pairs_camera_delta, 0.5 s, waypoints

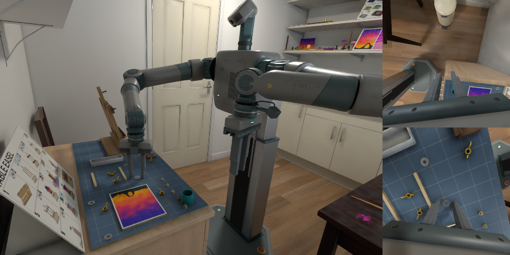R -240 213 938, -5 95 31, 100 4 4, 40. L 141 123 644, -6 95 31, -69 19 -70, 30. Base. Camera 1324, 5 -95 -31

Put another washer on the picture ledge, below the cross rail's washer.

R: position x=-1 y=-18 z=-2 rotation rx=-1.7 ry=-1.5 rz=+2.7 grip=-39 | L: position x=-1 y=-1 z=-1 | base forward=+0 left=+0 turn_left=+0.0
